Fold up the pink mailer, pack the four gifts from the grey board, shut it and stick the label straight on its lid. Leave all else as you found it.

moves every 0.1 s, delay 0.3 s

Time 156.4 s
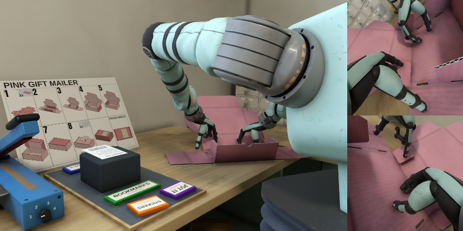C510 R567575506484598491431496572026t513520604i517559605m504558605e659506485 L532570507503600503426504433061t513511603i513411603m505463562e494485435

Li500506501
Li500506501
hold
Li499505502
Li499505502
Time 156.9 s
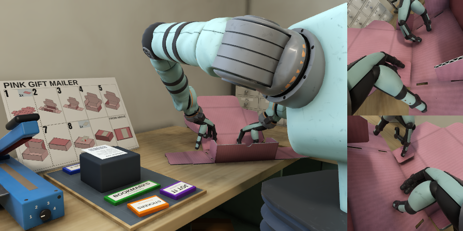C510 R567575506484598491431496572026t513520604i517559605m504558605e659506485 L532570507503600503426504433058t513511603i513418605m505463562e494485435

hold
Li500502500
Li500499499
Li500497499
Li500496499
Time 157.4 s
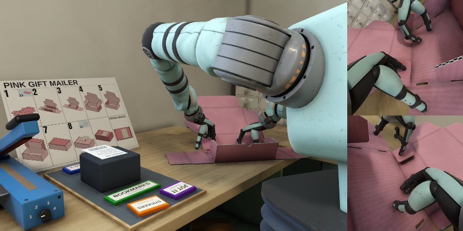C510 R567575506484598491431496572026t513520604i517559605m504558605e659506485 L532570507503600503426504433055t513511603i513424607m505463562e494485435

hold
hold
Li500498500
hold
Li500498500
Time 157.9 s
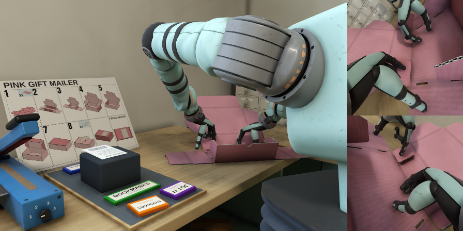C510 R567575506484598491431496572026t513520604i517559605m504558605e659506485 L532570507503600503426504433056t513511603i513421606m505463562e494485435

hold
Li500498499
hold
Li501498499
hold
Li500500501
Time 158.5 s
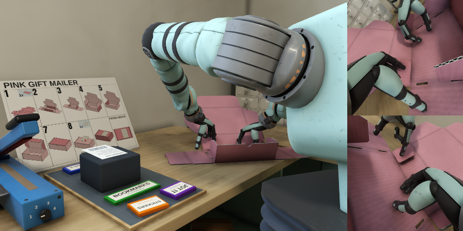C510 R567575506484598491431496572026t513520604i517559605m504558605e659506485 L532570507503600503426504433057t513511603i513420606m505463562e494485435

Li500502501
Li500501500
hold
Li500499499
hold
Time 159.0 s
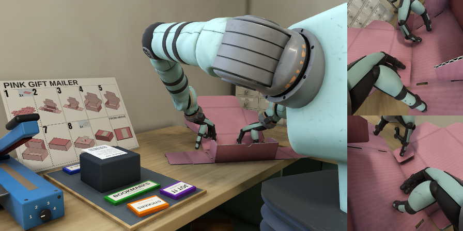C510 R567575506484598491431496572026t513520604i517559605m504558605e659506485 L532570507503600503426504433056t513511603i514421606m505463562e494485435

Li499499500
Li499500500
hold
Li499501500
Li500501501
Li500501501
Li500502500
